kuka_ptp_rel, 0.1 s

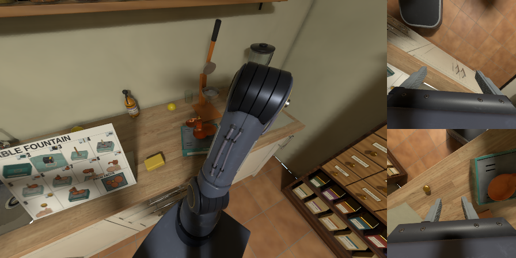R joints 39 -2 -41 92 -5 70 -24, 108 -598 169, 0 0 -100, 82 58 0, 44. L joints 16 6 0 89 -20 80 -14, 392 398 213, 0 0 -100, 0 100 0, 110. Torso joints 537. Base. Head -54 48. Camera 18 -64 639, 39 -54 -74, -81 -59 0

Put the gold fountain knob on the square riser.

R: PTP_REL {A1 1.34, A2 1.83, A3 -1.51, A4 -0.43, A5 2.44, A6 -0.62, A7 -7.15}
